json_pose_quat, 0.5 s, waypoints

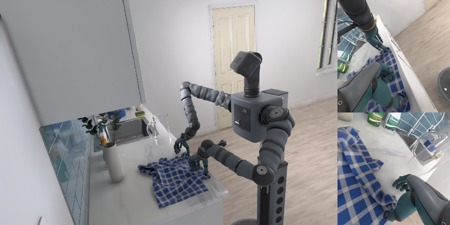R 370 -249 17, 0 5 -100, 53 -85 -4, 71, tips 15 4 124, 21 90 125, 4 90 125, -12 89 121, -28 91 108. L 352 -38 16, 0 1 -100, -7 100 1, 57, tips 16 -7 123, 21 -80 125, 4 -78 125, -13 -77 122, -27 -80 109. Camera 752 790 673, -29 -90 -32, -93 34 -13
{"right": {"position": [0.370, -0.249, 0.017], "rotation": [0.023, -0.962, -0.273, -0.006], "gripper": 0.071, "thumb": [0.015, 0.004, 0.124], "index": [0.021, 0.090, 0.125], "middle": [0.004, 0.090, 0.125], "ring": [-0.012, 0.089, 0.121], "little": [-0.028, 0.091, 0.108]}, "left": {"position": [0.352, -0.038, 0.016], "rotation": [0.002, 0.034, -0.999, -0.005], "gripper": 0.057, "thumb": [0.016, -0.007, 0.123], "index": [0.021, -0.080, 0.125], "middle": [0.004, -0.078, 0.125], "ring": [-0.013, -0.077, 0.122], "little": [-0.027, -0.080, 0.109]}}

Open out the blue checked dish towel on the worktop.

{"right": {"ring": [-0.013, 0.090, 0.121], "little": [-0.028, 0.092, 0.108]}, "left": {"rotation": [0.002, 0.035, -0.999, -0.004], "gripper": 0.027, "thumb": [0.015, -0.017, 0.124], "index": [0.021, -0.077, 0.125], "middle": [0.004, -0.077, 0.125], "ring": [-0.013, -0.078, 0.122], "little": [-0.028, -0.079, 0.109]}}
